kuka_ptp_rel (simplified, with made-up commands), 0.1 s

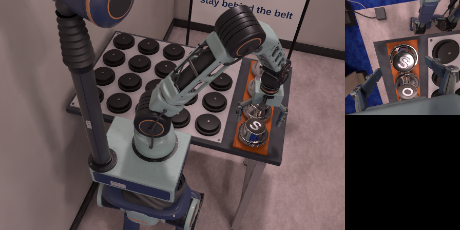R joints 82 29 37 120 -27 39 -34, 287 -320 94, 0 -1 -100, -13 99 -1, 132. Torso joints 358. Base. Camera -604 -212 1127, 62 15 -77, 27 -96 3

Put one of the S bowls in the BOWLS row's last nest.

GRIP(125.4)
